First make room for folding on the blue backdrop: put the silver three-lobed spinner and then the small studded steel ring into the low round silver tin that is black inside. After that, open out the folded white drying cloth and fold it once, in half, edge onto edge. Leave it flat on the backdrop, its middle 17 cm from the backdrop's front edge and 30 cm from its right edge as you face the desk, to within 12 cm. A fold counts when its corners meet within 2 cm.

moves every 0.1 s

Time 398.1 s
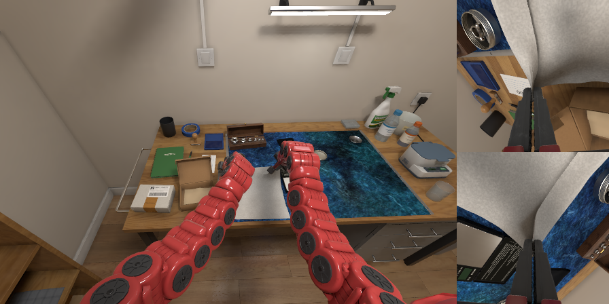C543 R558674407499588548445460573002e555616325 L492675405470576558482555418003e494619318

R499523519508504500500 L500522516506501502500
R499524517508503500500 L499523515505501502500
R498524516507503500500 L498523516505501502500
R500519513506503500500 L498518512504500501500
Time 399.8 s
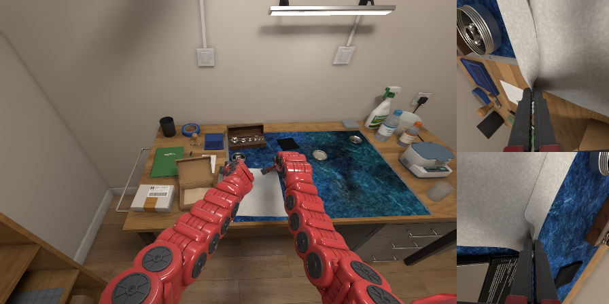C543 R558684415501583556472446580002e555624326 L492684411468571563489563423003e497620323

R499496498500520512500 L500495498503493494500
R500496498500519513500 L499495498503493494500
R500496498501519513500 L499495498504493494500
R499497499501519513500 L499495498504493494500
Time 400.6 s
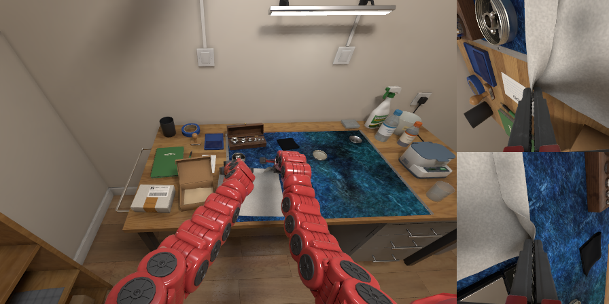C543 R558682414501583556524445580002e553626326 L493682411468570564510569428003e497622321

R499496498500519513500 L500496498503493494500
R499496498501519513500 L500496498503493494500
R500496498501519513500 L500496498503493494500
R500497498500519512500 L500496498503493494500
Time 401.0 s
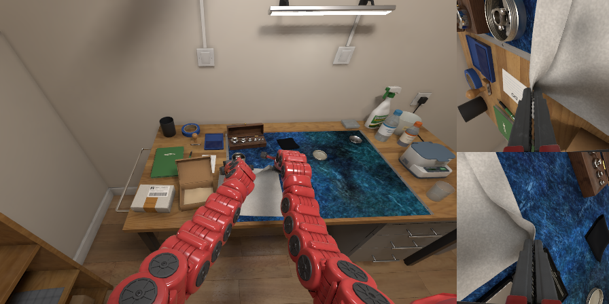C543 R557681414501583556548450572002e552626325 L493681411468571563520570432003e498622321

R500498499500514509500
R499498499
hold
hold
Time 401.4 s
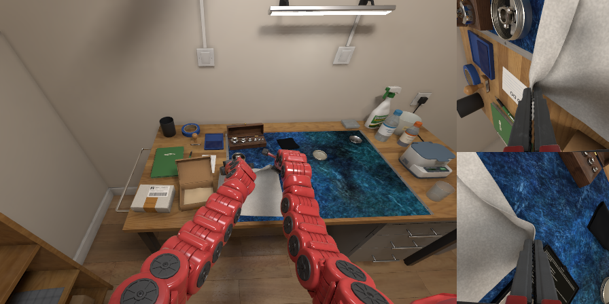C543 R558681414501583556561455565002e552626325 L493681411468571563525571434003e498622321

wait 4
L498498499
hold
hold
hold
R500498499500500500538
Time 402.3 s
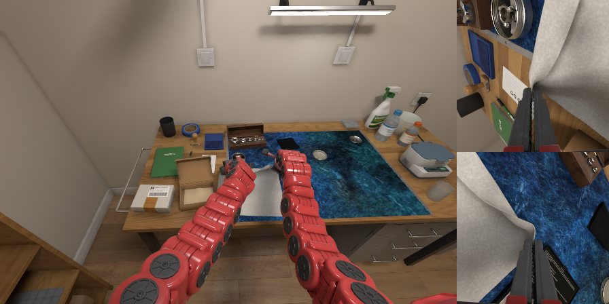C543 R558681414501583556560455565002e552626325 L493681411468571563525571434003e498622321

hold
hold
hold
hold
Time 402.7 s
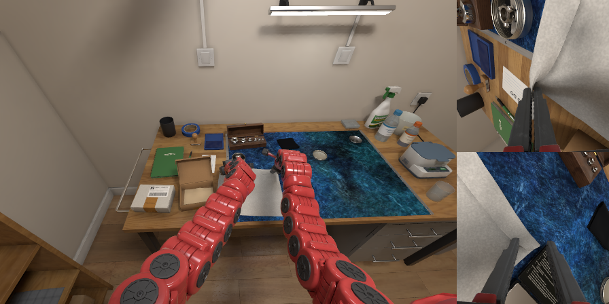C543 R558681414501583556560455566040e552626325 L493681411468571563525571434003e498622321

hold
R499499500
R501499504
R503499509 L499498498500500500527
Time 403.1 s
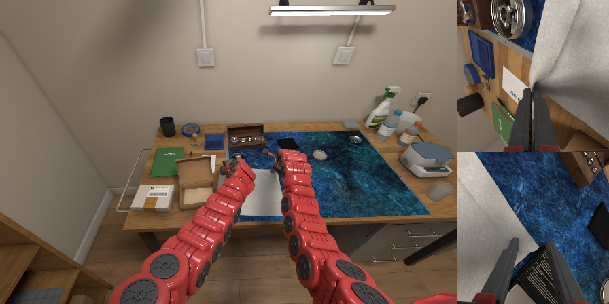C543 R558681415501583556560455565040e553626326 L493681411468571563525571434003e498622321

R505499514 L499499498
R506496515 L500500500501501500500
R506491513 L502500505502506501500
R505487508 L505500511504511501500
